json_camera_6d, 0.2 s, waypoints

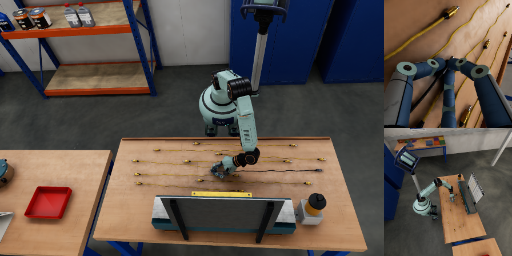R 124 240 1456, -72 40 57, -29 -92 27, 8, tips 0 -13 145, 7 4 147, -12 9 147. Base. Camera 1310, -10 -62 -78
{"arm": {"position": [0.124, 0.240, 1.456], "rotation": [-0.629, -0.027, -0.777, -0.293, -0.918, 0.269], "gripper": 0.008, "thumb": [0.000, -0.013, 0.145], "index": [0.007, 0.004, 0.147], "middle": [-0.012, 0.009, 0.147]}, "base": [0.000, 0.000, 0.000]}

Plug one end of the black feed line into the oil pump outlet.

{"arm": {"position": [0.124, 0.242, 1.459], "rotation": [-0.629, -0.025, -0.777, -0.294, -0.918, 0.267], "gripper": 0.007, "thumb": [0.000, -0.015, 0.146], "index": [0.005, 0.003, 0.145], "middle": [-0.012, 0.006, 0.146]}, "base": [0.000, 0.000, 0.000]}
